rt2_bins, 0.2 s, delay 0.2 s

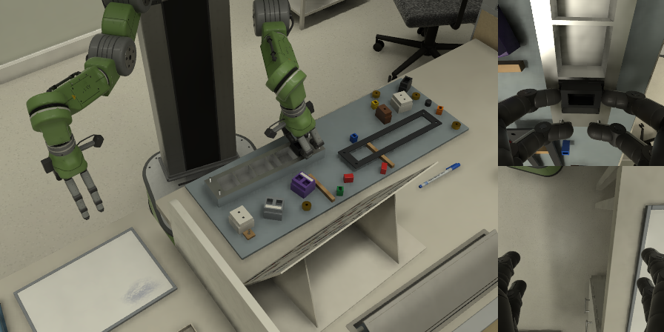R 407 -428 92, 0 0 -100, 97 25 0, 126, tips 18 -74 147, 18 74 147, -18 74 147, -18 -74 147. L 441 149 51, -3 26 -97, -99 -15 -1, 36, tips 18 26 131, 18 -26 132, -18 -15 128, -18 15 128. Base. Camera 1370 -361 1129, -63 24 -74, 37 93 -2

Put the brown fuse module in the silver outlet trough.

0 128 128 128 128 128 128 0 128 128 128 128 128 128 128 128 128 128 128 128 122 168 131 136 129 126 166 128 127 127 128 130 128 128 126 128 128 131 129 128 128 128
